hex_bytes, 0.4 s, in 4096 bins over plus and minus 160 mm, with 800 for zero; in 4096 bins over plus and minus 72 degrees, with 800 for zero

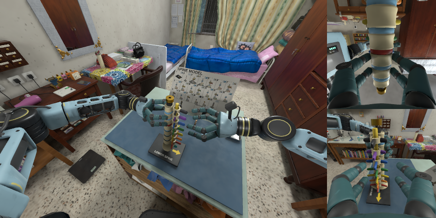R 113 313 265, -89 28 36, 38 0 93, 63, tips 19 -40 131, 19 40 131, -19 40 131, -19 -40 131. L 16 307 293, 89 0 -45, 45 -1 89, 41, tips 19 28 131, 19 -29 131, -19 -28 131, -19 27 131. Base. Camera 582, 0 68 73, 100 0 0

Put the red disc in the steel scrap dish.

8008008008008008006D08008008008008008008008008008008008007B3803801800800800C758027BB7E580085F7D48008737CC8007947CD800800800
